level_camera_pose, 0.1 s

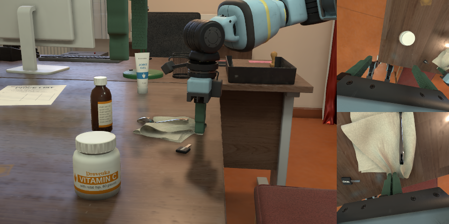R 75 269 850, -1 100 1, 23 -1 97, 2. L -47 46 490, 0 100 0, 11 0 99, 110. Camera 283, 0 26 96, 100 -1 0
R519567462499600501523499597002 L488512373500600500511500599110

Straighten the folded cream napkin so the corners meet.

R519568463500600501523499597005
